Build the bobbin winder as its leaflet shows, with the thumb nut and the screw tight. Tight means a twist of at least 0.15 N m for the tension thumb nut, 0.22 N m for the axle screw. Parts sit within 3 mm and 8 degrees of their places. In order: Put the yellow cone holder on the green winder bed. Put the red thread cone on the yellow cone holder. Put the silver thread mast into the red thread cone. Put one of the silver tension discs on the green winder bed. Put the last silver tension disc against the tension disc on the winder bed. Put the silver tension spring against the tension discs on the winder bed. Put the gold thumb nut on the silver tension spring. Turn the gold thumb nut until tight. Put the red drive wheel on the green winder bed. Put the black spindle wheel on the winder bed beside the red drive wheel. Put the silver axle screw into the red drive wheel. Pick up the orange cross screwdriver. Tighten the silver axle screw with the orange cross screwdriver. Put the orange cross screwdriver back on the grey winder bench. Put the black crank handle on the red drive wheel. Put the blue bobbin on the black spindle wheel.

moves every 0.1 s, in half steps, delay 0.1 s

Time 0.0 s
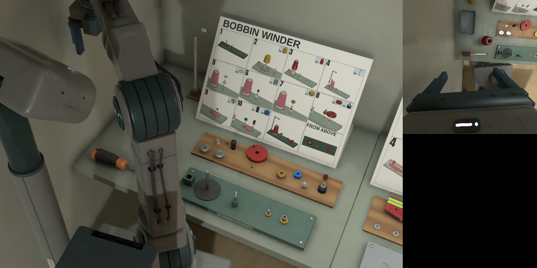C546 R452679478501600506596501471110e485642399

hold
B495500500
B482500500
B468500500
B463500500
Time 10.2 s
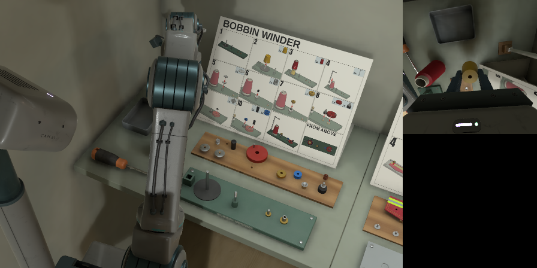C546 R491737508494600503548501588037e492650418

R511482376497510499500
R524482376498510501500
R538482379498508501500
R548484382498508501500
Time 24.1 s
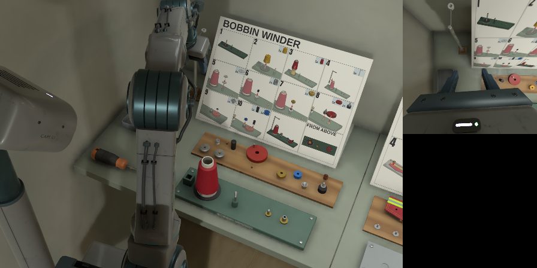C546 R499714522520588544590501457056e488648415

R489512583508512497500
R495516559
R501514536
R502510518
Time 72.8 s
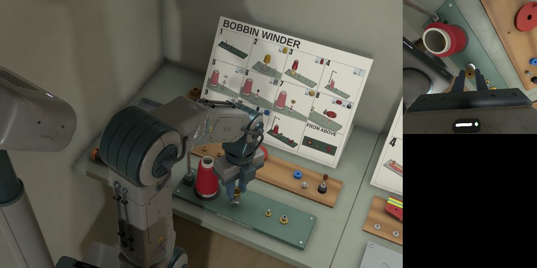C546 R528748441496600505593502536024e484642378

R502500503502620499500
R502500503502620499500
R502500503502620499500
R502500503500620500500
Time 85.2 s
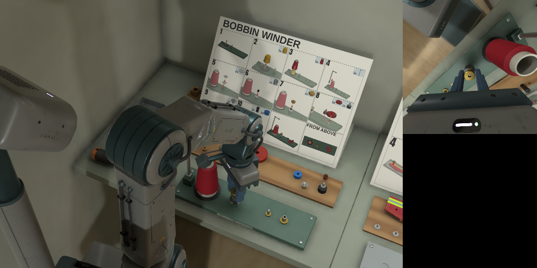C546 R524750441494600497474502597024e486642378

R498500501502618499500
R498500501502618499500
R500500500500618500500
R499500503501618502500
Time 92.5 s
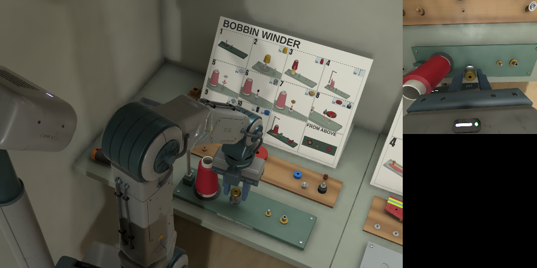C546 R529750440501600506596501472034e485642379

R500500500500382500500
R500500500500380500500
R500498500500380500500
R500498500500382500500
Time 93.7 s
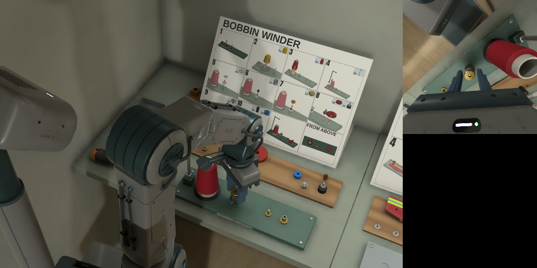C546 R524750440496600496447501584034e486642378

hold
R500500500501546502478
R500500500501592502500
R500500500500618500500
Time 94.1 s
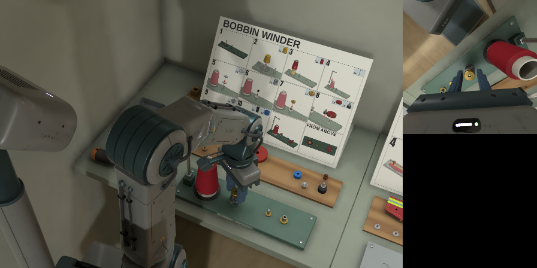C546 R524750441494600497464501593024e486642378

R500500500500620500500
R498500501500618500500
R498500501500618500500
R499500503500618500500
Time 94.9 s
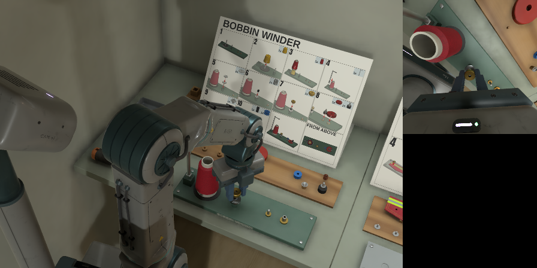C546 R528750440497600505597501526024e485642379

R501500504500618500500
R501500504500618500500
R501500504502618499500
R502500503502620499500
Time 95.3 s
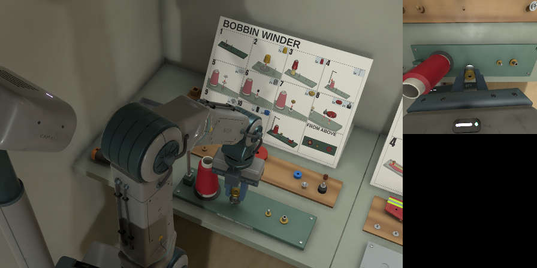C546 R529750438502600505584501445024e484642379

R502500503502612499500
R502500503500572500500
R502500503500528500500
hold
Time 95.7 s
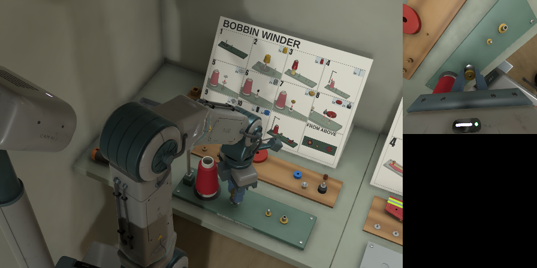C546 R528750437505600503535501406024e484642380

hold
R500500500500500500500
hold
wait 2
R501500502502452499515
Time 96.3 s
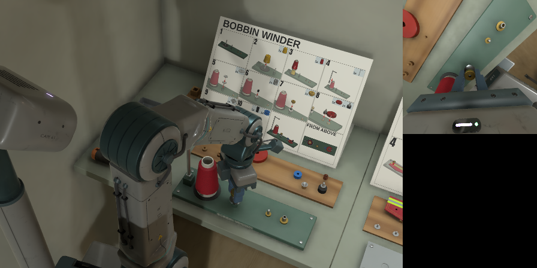C546 R528750437505600503534501406024e484642380

R502500503502406499510
R502500503500382500500
R503500501500382500500
R502502499500382500500
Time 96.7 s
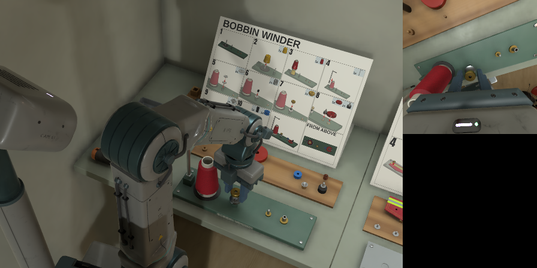C546 R529750439502600506588501453034e485642379

R499502498500382500500
R500500500500380500500
R500500500500380500500
R500500500500382500500
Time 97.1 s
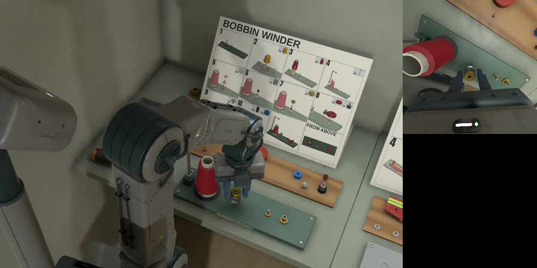C546 R528750441497600505594501535034e485642379

R500500500500382500500
R500500500500382500500
R502500499500382500500
R500500500502382499500
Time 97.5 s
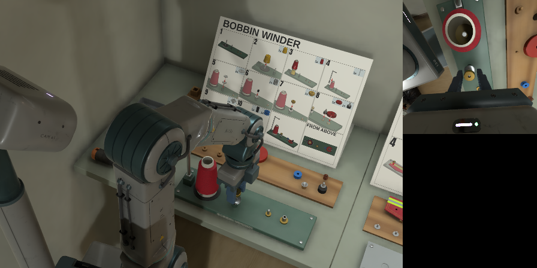C546 R526751441494600501537501593034e486642379

R500498500502382499500
R500498500500380500500
R500500500500388500500
R500500500500428500500
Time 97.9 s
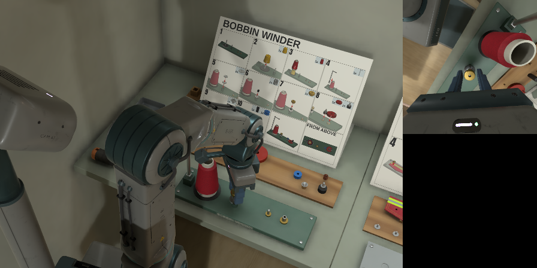C546 R524750440495600496457501590034e486642378

R500500500500472500500
hold
hold
R500500500500548500478
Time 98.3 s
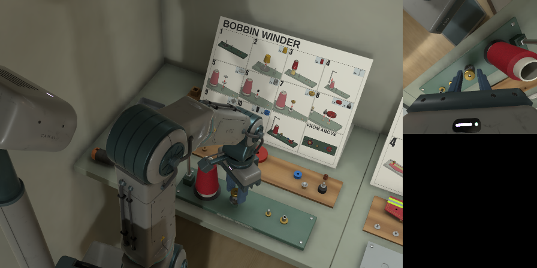C546 R524750440495600496446501584034e487642378

R499500498500594500500
R500500500500616500500
R498500501500618500500
R498500501500618500500
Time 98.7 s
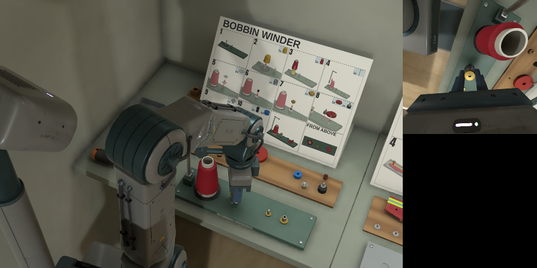C546 R525750441494600500516501599024e486642379

R498500501500618500500
R499500503500618500500
R499500503500620500500
R499500503500620500500
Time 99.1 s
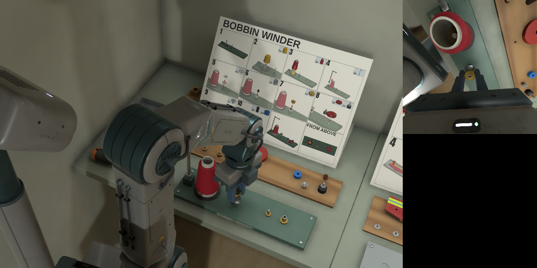C546 R528751441496600504584501554024e485642379

R501500504500618500500
R501500504500618500500
R501500504500618500500
R502500506502620499500
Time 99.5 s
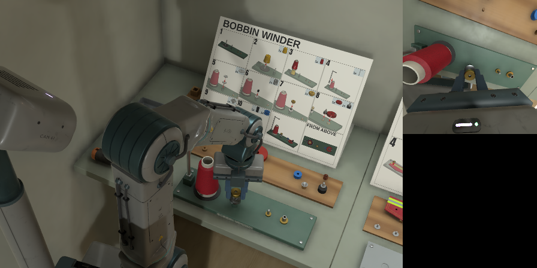C546 R529751439500600505599501484024e485642379

R503500505502620499500
R503500505502618499500
R503500505502610499500
R503500505502572499500
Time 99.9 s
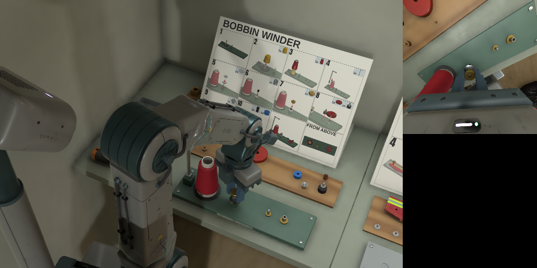C546 R528751437504600503546501411024e484642380

R503500505502530499500
hold
hold
R501500502500500500500
hold
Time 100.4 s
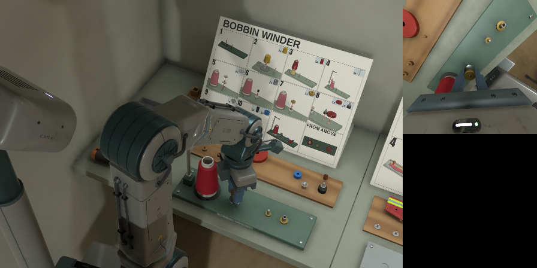C546 R528751437505600503534501406024e484642380

hold
hold
R500500500500500500500
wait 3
R500500500500490500515
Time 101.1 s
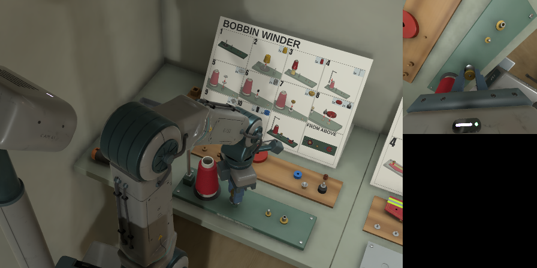C546 R528751437505600503533501406024e484642380

R501500502502450499510
R504498502502408499500
R503498501500386500500
R502500499500382500500
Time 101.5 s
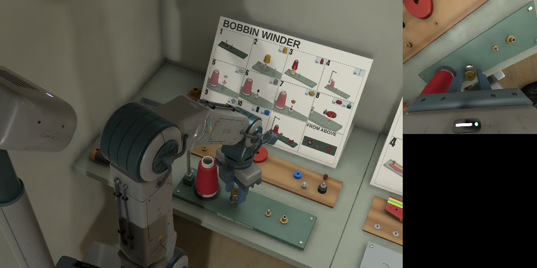C546 R529750438503600505576501436034e484642379

R500500500500382500500
R500500500500382500500
R501500502500382500500
R501500502500382500500
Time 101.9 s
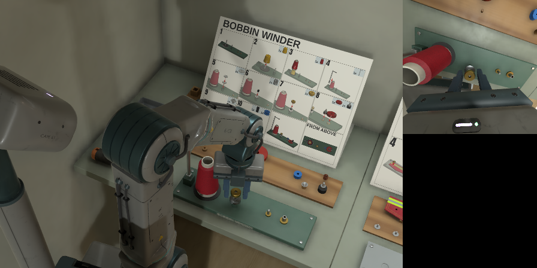C546 R528750440498600506599502514034e485642379

R500500500500380500500
R500500500502380499500
R499500498502382499500
R499500498500382500500
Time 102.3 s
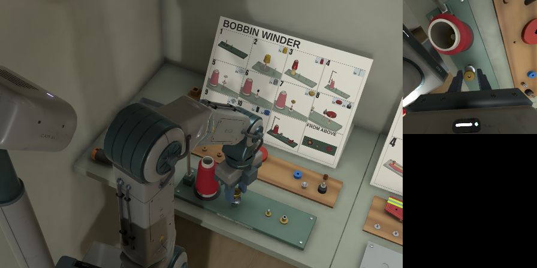C546 R526750441494600503556501583034e486642378

R500500500500382500500
R501500502500382500500
R500500500500382500500
R500500500500388500500
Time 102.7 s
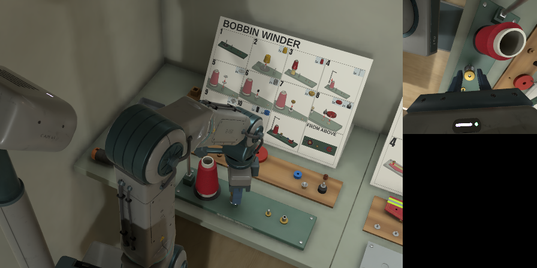C546 R525750441494600498486501599034e486642378

R500500500500428500500
R500500500
R500500500500496500500
hold
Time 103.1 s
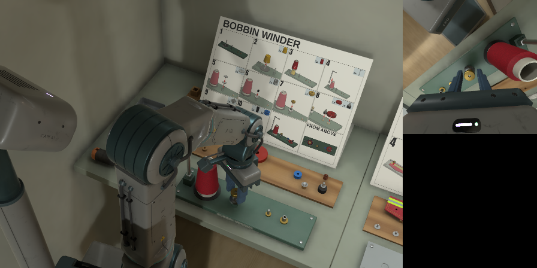C546 R524750440495600496446501584034e487642378

hold
R500500500502546499478
R500500500502594499500
R500500500500618500500
R500498500500618500500
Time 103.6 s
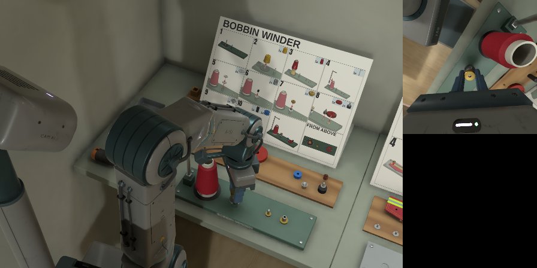C546 R525751441494600499495501600024e486642378

R500498500500618500500
R500498500500618500500
R500500500501618502500
R501500502501618502500
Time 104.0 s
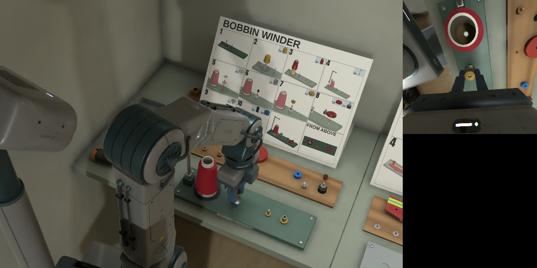C546 R527751441495600503563501578024e486642378

R501500502500620500500
R501500502500620500500
R501498502500618500500
R502498503500618500500
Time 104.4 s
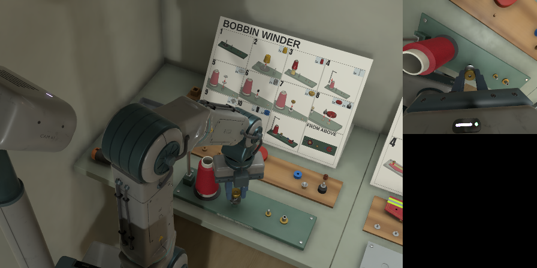C546 R528751440499600506600501494024e485642379

R502498503500620500500
R504498502500620500500
R503500501502620499500
R503500501502612499500
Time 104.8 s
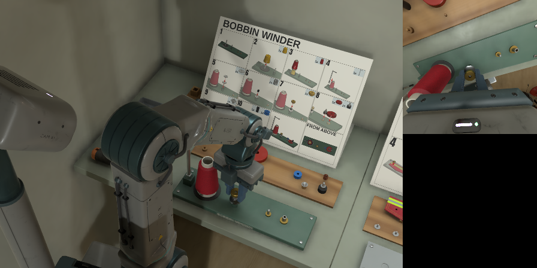C546 R529751438504600505563501422025e484642380

R502500499500574500500
hold
hold
hold
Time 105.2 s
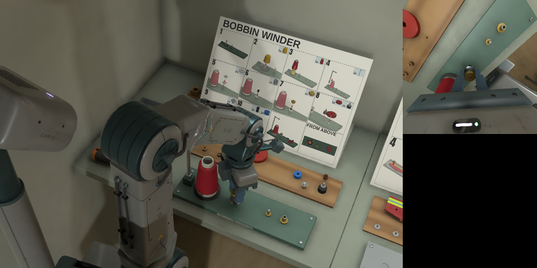C546 R528751437505600503535501406024e484642380

R500500500500454500514
R500500500500408500510
R500500500500382500500
R500500500500380500500
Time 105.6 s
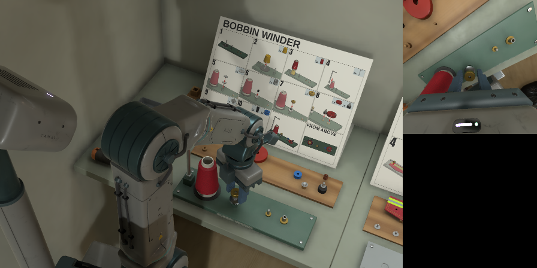C546 R529751438503600505577501436034e485642380

R500500500500380500500
R500500500500388500500
R500500500500428500500
R500498500500472500500
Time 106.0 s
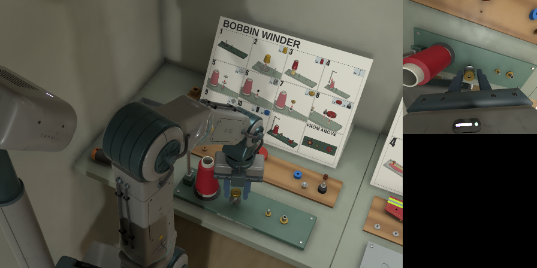C546 R529751440498600506600501503034e485642379

hold
hold
R500502500500538500478
R500502500500576500500
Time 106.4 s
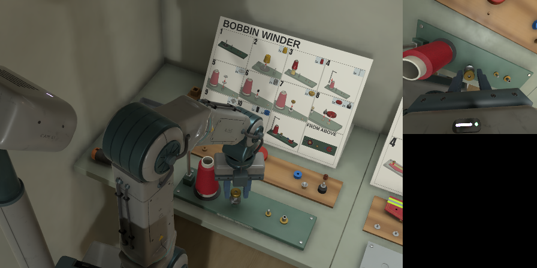C546 R529750440499600506600501497034e485642379

R500500500500596500500
R500500500500592500500
R500500500500560500500
hold
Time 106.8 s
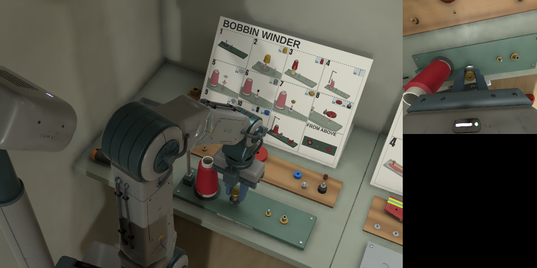C546 R529751439502600506581502442024e485642380

hold
hold
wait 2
R502500499500520500500
R502500499500536500500
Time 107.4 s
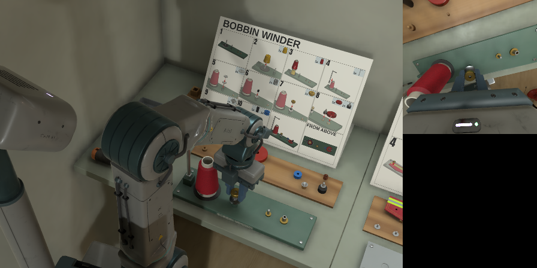C546 R529751438502600505578502437024e485642380

R503500501500530500500
R501500502500514500500
hold
hold
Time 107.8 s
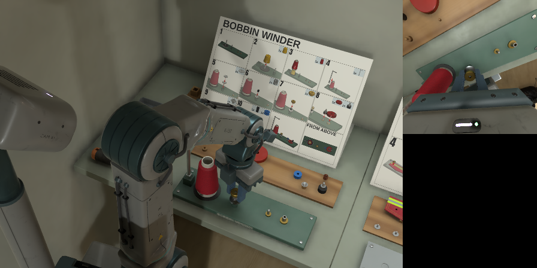C546 R529751438503600505569502428024e485642380

R500500500502502499540
R502500499502502499540
R500500500499500498529
hold
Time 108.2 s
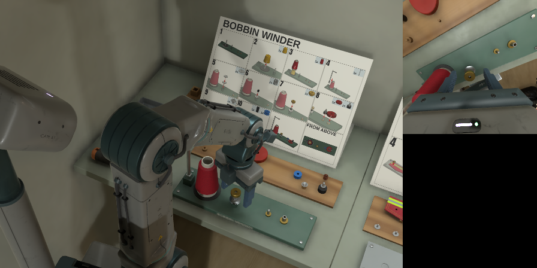C546 R529751438504600505568501427069e484642379

hold
hold
R502498499
R502486499
R501472502
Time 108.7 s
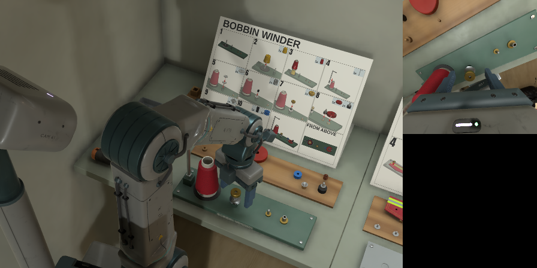C546 R529750438504600505569501427070e484642379

R504462509
R508462522500494500500
R520468550500478500500
R529478577500458500500
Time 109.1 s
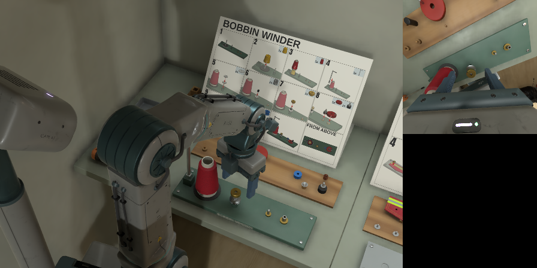C546 R531742443504600505573501432070e484642380

R538490600500444500500
R542498610500438500500
R541506613500436500500
R538514608500438500500
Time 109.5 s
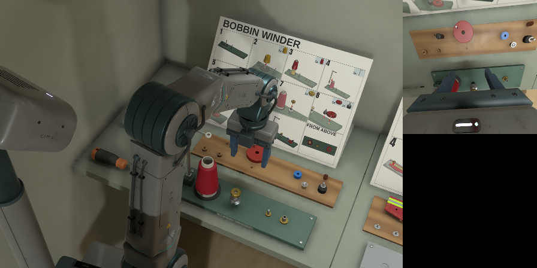C546 R539741466501600506595501467070e493644399

R532524592500450500500
R525534572502466499500
R516538545503482501500
R508536522
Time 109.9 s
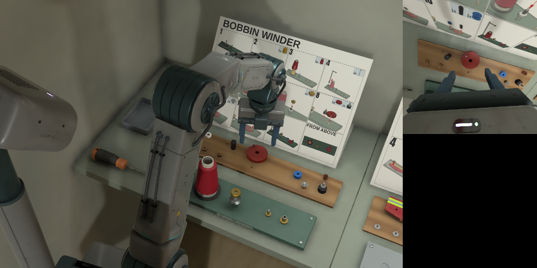C546 R544747482499600506600501494070e500649413

R503522508
R499510503
hold
hold
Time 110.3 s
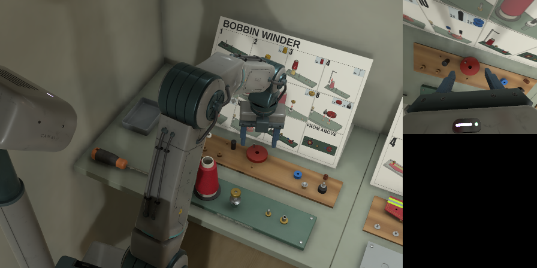C546 R544750483499600507600501494070e501650415

R500500500
hold
R500502500
R500510500
R502522499
R502536499
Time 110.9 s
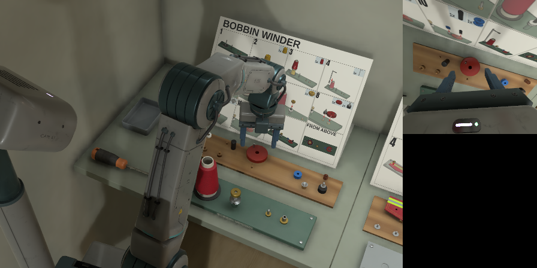C546 R544752483499600507600501494070e502650416

R502544499
R500540500
R500530500
R500518500
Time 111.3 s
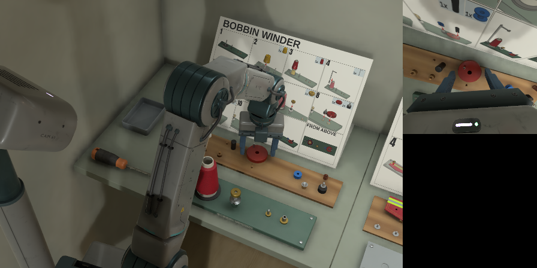C546 R544760483499600506600502494070e504652419

R501508502
hold
hold
hold
R500498500499500498479
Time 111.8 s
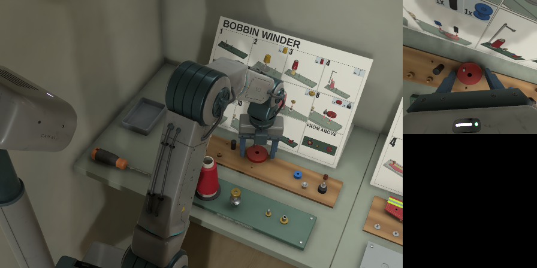C546 R544761483499600506600501494070e504653420

hold
hold
hold
R500498500
R500486500500500500490
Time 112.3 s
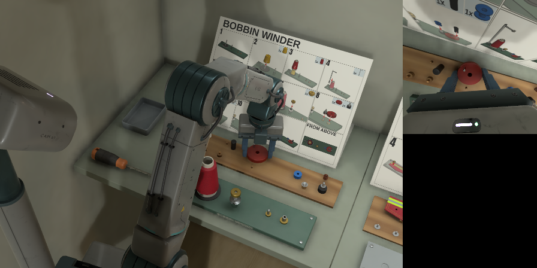C546 R544761483500600506600501494057e504653420

R499472496500502500500
R501458484500512500500
R505454472500526500500
R509462460501548502500
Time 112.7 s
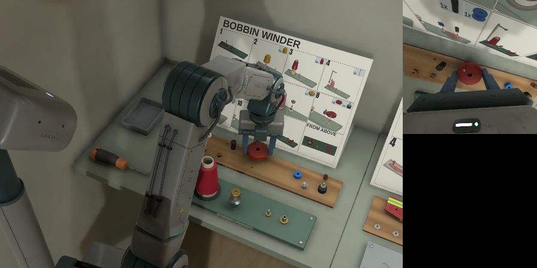C546 R544755481500600506599501488057e501650415

R512476453500566500500
R514486449500576500500
R512490450500576500500
R512492450500576500500
